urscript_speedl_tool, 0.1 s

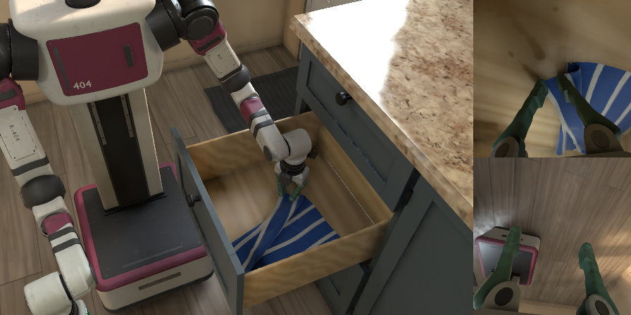R -327 972 348, 0 100 0, -92 0 -39, 100. L 163 1052 803, -1 100 -1, 84 0 -55, 17. Camera 1506, 1 74 67, 100 -1 0

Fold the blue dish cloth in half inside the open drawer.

speedl(in_tool([0.000, 0.000, 0.000, 0.00, 0.00, 0.00]), a=5) # right
rq_move(0) # right
speedl(in_tool([0.000, 0.000, 0.000, 0.00, 0.00, 0.00]), a=5) # left
rq_move(232) # left
